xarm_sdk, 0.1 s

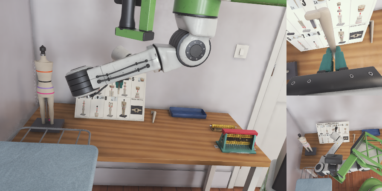R 773 -204 249, 33 -41 -85, -78 -63 0, 11. Base. Camera 48 711 683, 48 -79 -38, -82 -56 10
arm.set_servo_cartesian([773.1, -204.4, 248.5, 179.9, -31.5, -51.2])
arm.set_gripper_position(104)
base.move(0.0, 0.0, 0.0)

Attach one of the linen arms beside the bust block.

arm.set_servo_cartesian([807.0, -159.6, 277.0, 180.0, -40.6, -50.8])
arm.set_gripper_position(1)
base.move(-0.1, 0.2, 0.0)
